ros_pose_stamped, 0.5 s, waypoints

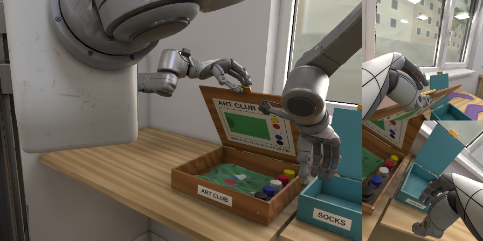R 542 -70 177, 0 0 -100, 95 30 0, 49, tips 13 18 134, 25 84 135, 7 83 135, -11 84 131. L 546 229 345, 45 -69 -58, -88 -21 -43, 19, tips 16 -32 135, 25 -68 136, 7 -68 135, -11 -69 132. Base. Camera -4 -558 471, 39 89 -25, 92 -40 2
right_pose: {position: {x: 0.5417, y: -0.0704, z: 0.1769}, orientation: {x: 0.591, y: 0.807, z: -0.001, w: 0.001}}
right_gripper: {position: 0.0489}
right_thumb: {thumb_x: 0.0133, thumb_y: 0.0185, thumb_z: 0.1343}
right_index: {index_x: 0.0246, index_y: 0.0838, index_z: 0.1351}
right_middle: {middle_x: 0.0066, middle_y: 0.0834, middle_z: 0.1351}
right_ring: {ring_x: -0.0112, ring_y: 0.0844, ring_z: 0.1314}
left_pose: {position: {x: 0.5456, y: 0.2286, z: 0.3453}, orientation: {x: 0.634, y: -0.621, z: 0.450, w: 0.100}}
left_gripper: {position: 0.0194}
left_thumb: {thumb_x: 0.0155, thumb_y: -0.0323, thumb_z: 0.1345}
left_index: {index_x: 0.0247, index_y: -0.0679, index_z: 0.1355}
left_middle: {middle_x: 0.0067, middle_y: -0.0679, middle_z: 0.1351}
left_ring: {ring_x: -0.0113, ring_y: -0.0689, ring_z: 0.1318}
base: {forward: 0.0000, left: 0.0000, turn_left: 0.000}

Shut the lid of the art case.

right_pose: {position: {x: 0.5418, y: -0.0704, z: 0.1769}, orientation: {x: 0.591, y: 0.807, z: -0.001, w: 0.001}}
right_gripper: {position: 0.0491}
right_thumb: {thumb_x: 0.0132, thumb_y: 0.0183, thumb_z: 0.1343}
right_ring: {ring_x: -0.0112, ring_y: 0.0842, ring_z: 0.1314}
left_pose: {position: {x: 0.4904, y: 0.1973, z: 0.2912}, orientation: {x: 0.587, y: -0.682, z: 0.436, w: 0.028}}
left_gripper: {position: 0.0178}
left_thumb: {thumb_x: 0.0156, thumb_y: -0.0335, thumb_z: 0.1343}
left_index: {index_x: 0.0247, index_y: -0.0679, index_z: 0.1356}
left_middle: {middle_x: 0.0066, middle_y: -0.0686, middle_z: 0.1353}
base: {forward: 0.0000, left: 0.0001, turn_left: 0.000}
